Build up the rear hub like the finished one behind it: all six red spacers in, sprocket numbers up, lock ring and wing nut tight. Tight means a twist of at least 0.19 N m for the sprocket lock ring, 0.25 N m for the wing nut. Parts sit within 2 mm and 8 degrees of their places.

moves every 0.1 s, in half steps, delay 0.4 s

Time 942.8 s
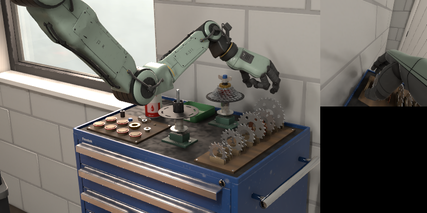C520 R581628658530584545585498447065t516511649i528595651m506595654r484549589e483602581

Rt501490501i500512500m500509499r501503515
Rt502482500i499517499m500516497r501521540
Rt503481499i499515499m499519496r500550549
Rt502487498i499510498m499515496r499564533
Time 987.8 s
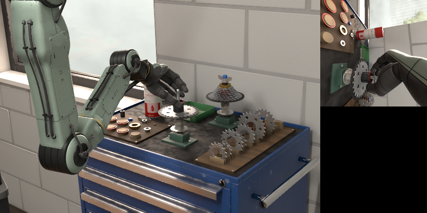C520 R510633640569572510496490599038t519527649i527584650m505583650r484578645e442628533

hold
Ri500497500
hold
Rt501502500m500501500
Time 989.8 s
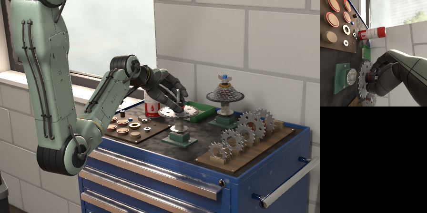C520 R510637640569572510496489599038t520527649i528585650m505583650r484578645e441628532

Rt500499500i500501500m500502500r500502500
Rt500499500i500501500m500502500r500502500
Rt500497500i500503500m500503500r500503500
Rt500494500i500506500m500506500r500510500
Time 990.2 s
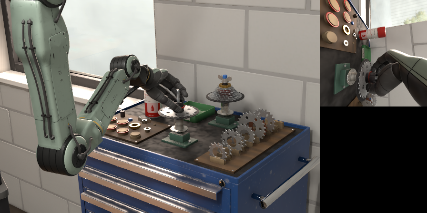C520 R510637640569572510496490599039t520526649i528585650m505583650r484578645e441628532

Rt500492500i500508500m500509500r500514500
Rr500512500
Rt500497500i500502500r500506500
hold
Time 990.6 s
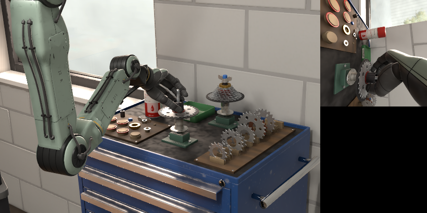C520 R510637640569572510496490599043t519525649i528587650m505586650r484581645e441628532

hold
hold
hold
hold
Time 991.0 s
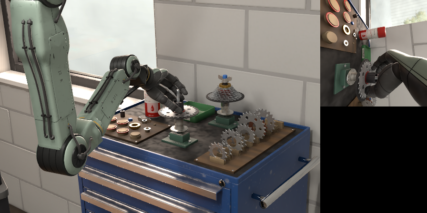C520 R510637640569572510496490599058t519517649i528594650m505595650r484595645e441628532

hold
R500494500
R500488500
R500478502
R500468500
R500462500
R500462500
R500464500
R502470500
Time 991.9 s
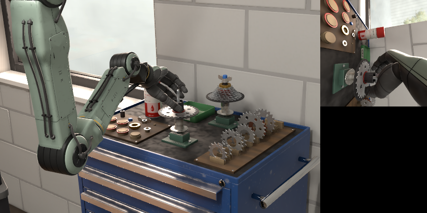C520 R510634640569572510496490599058t519517649i528594650m505595650r484595645e442628533

R502476500
R500482500
R500490500
hold
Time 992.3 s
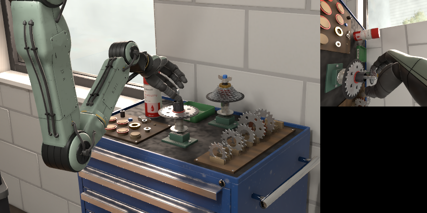C520 R510626640569572510496489599058t519517649i528594650m505595650r484595645e443627537

hold
Rt500505500i499506500m500505500r500506500
Rt500520500i499515500m500517502r500517500
Ri500517499m500517501r500517500
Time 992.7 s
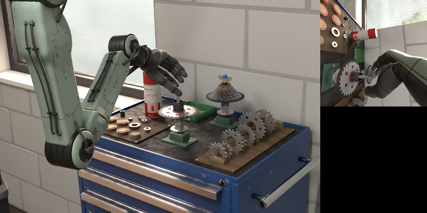C520 R510622640569572510496489599058t519517649i528594650m505595650r484595645e444627539

Ri502517498m500517500r499517499
Ri503517497m500517498r498517497
Ri503517496m500517498r498517496
Ri502516495m500517497r499516495
Ri501516494m500515497r499516494
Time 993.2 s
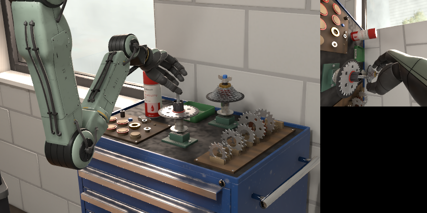C520 R510622640569572510496490599057t519533649i527608650m505610651r484610646e444627539

Ri501516493m500511498r499516493
Ri501515492m500508499r499512495
Ri501515491m500506499r499508497
Ri501514490r499506498
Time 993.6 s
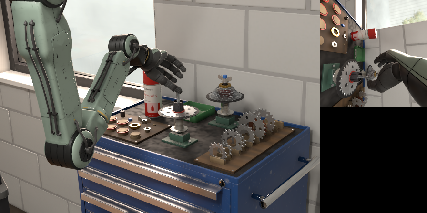C520 R510622640569572510496490599077t519537649i531633644m505634648r482634640e444627539

Ri501511491r500505498
R506496499500504504500i501509492r500505497
R510492501503510508500i501509492r500505497
R516490500507514511500t500501499r500505498
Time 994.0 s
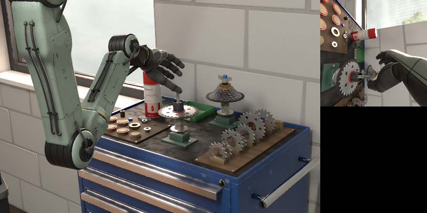C520 R510622640569572510496490599093t519537649i532654633m505645646r480650634e444627539

R522488501510518513500r500503499
R524484501510522517500t500499500i500501499
R526484499510524519500t500498500i500501499
R528484499512524519500t500497501i500501499
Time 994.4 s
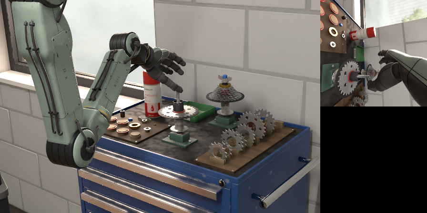C520 R511621640567574508500488599100t519537649i533666623m505646646r480656631e445627540

R528486501512524517500t499497501i500501499
R530486500512526517500t499497501
R530488498512526519500t499496501i500501499
R530490497512524517500t499494501
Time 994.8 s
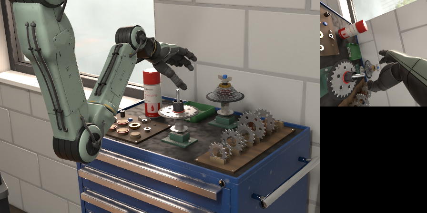C520 R516618640558581505518481597102t519536649i534669620m505646646r480659630e449626546

R532494496512524515500t499493501
R532496498514526514500t500492502
R532498498514526514500t500491502
R532500498514526514500t498491501
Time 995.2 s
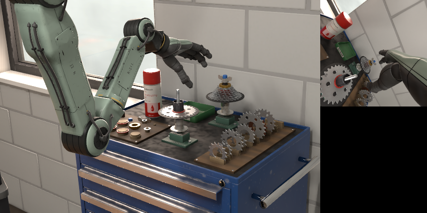C520 R522616640547588503540476589107t518532650i534670619m505646646r480659630e453624551

R534502498514526514500
R534504498514526514500
R534508496514526513500t499500500
R532508496516526512500t500501500
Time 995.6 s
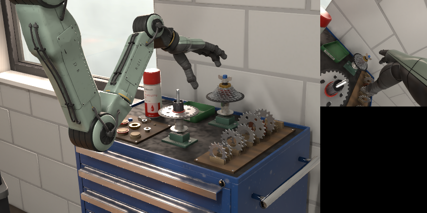C520 R529615639536593504559474576115t518522652i534670619m505646646r480659630e457623555

R530508497516526512500
R530512497515528510500
R530514497515528510500
R528516497515526510500
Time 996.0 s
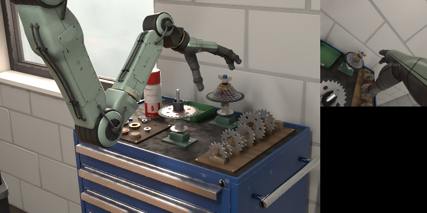C520 R537616639526596509578474557115t515516652i534670619m505646646r480659630e461621558

R528516497515526508500
R528518495515528508500
R528518495515528508500
R528518495515528508500
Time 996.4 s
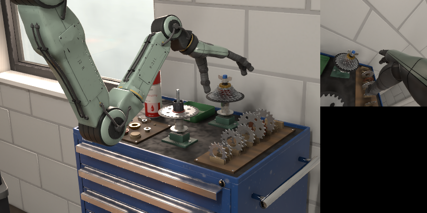C520 R543619638520597515589475538115t516517652i534670619m505646646r480659630e463620558

R526518497515528506500
R524518497517528506500
R524518495517526506500
R522518495515526506500
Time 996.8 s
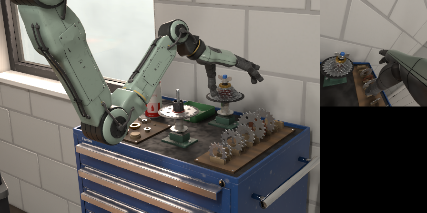C520 R550623637517596524597479513115t516517652i534670619m505646646r480659630e465620559

R520516496515528506500
R518516498517528504500
R518514498516526502500
R510508499508516501500
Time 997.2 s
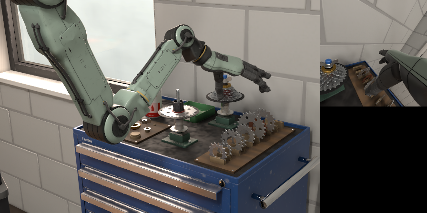C520 R555627637518593532598485489115t516517652i534670619m505646646r480659630e466619559

R502502500502506500500
hold
hold
R502502500502502502500
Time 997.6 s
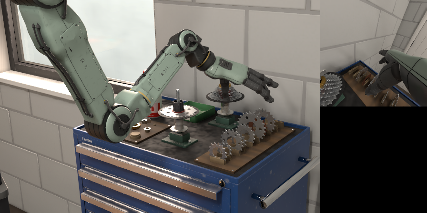C520 R560630636522589539594490468115t516517652i534670619m505646646r480659630e466619560

R504508498504508502500
R508514497506512501500
R508518499510516501500
R510522499510518503500
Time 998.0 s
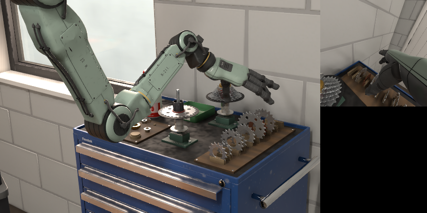C520 R560630636523589539594490467115t516517652i534670619m505646646r480659630e466619560

R510528499510518503500
R510534499510516501500
R506536499506512501500
R502532500
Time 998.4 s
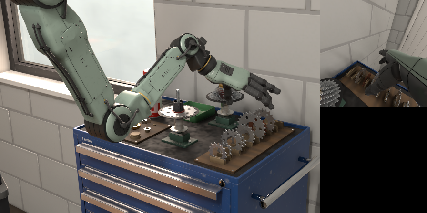C520 R561633636526587542591493458115t516517652i534670619m505646646r480659630e466619560

R498528500500502500500
R500522500
R502516500
hold
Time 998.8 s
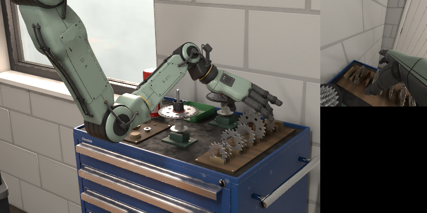C520 R563640636529585544585498448115t516517652i534670619m505646646r480659630e466619560

R500502500
hold
hold
Rt500495500i501502498
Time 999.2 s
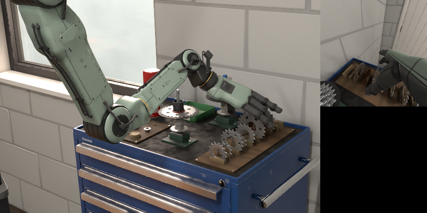C520 R564645636530585544585498447115t516517652i534670619m505646646r480659630e465619559

R500504498
R500510498
R500512498t499498500i500502498
R500512498
R500512498
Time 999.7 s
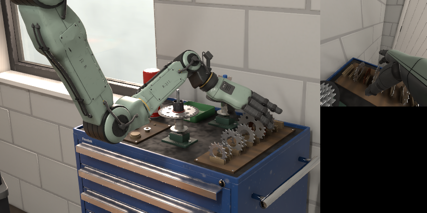C520 R564646636530585544585498447115t516514652i534671618m505646646r480659630e465619559

R500510498t500501500i500499501
R500510498t500501500
R500510500t500499500i500498502
R500510500i500498502
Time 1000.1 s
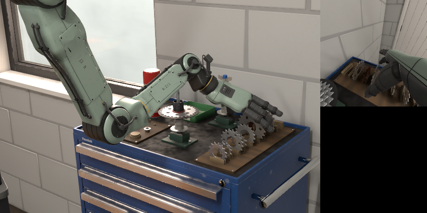C520 R563648636530585544585498447115t515511652i534672616m505646646r480659630e465620559

R500508500i500498503
R500506498t500501500
hold
R500502500t500501500i500501498
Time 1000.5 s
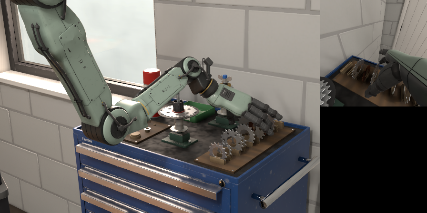C520 R563651635530585544585498447115t515511652i534670618m505646646r480659630e465620558

Rt500499500i500502498
Ri500501499
Rt503493499i500499501m500494502
R500498500t505497500i500501499
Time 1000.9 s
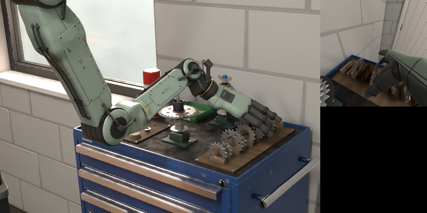C520 R563652635530585544585498447115t515512652i534669620m505646646r480659630e464620558

Rt501498499i500500499m500494502
Rt497508501m500494502
Rt499515501i500499501m500494502
Rt501515501i500499502m500494502
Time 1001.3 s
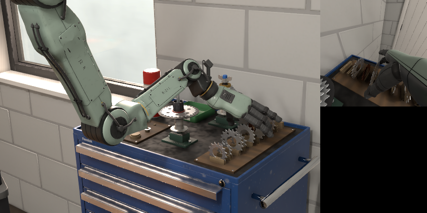C520 R563652635530585544585498447115t518507652i534670619m505641648r480659630e464620558

Rt501515500m500494502
Rt503515500i500499501m500494502
R500500500t503514500i500502498
Rt503512500i500502498m500492502
